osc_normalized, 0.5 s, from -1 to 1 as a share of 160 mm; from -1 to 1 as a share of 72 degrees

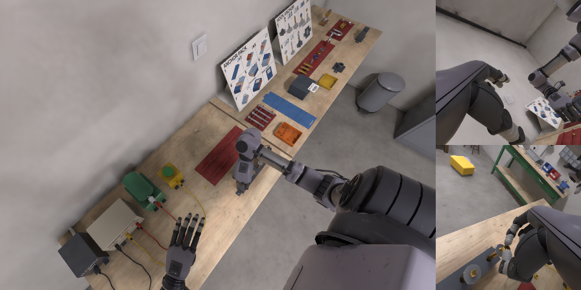R 261 -320 912, -3 0 -100, -43 90 2, 2, tips 17 32 109, 22 55 110, 5 45 65, -12 42 58, -28 39 52. L 275 -41 1079, 31 -85 -43, -15 40 -90, 96, tips 15 12 123, 26 -105 124, 5 -106 125, -16 -106 122, -40 -102 103. Base. Head -52 63. Camera 199 -49 1754, 28 -36 -89, -78 -62 0

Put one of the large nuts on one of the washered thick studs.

[-0.005, 0.002, -0.033, -0.001, -0.003, 0.013, 1.00, 0.000, 0.000, 0.000, 0.000, 0.000, 0.000, 0.000, 0.000, 0.000, 0.000, 0.000, 0.000, 0.000, 0.000, 0.000, 0.000, 0.000, 0.000, 0.000, 0.000, 0.000, -1.00, 0.000, 0.000, 0.000, 0.000, 0.000, 0.000, 0.000, 0.000, 0.000, 0.000, 0.000, 0.000, 0.000, 0.000, 0.000, 0.000, 0.000, 0.000, 0.000, 0.000]
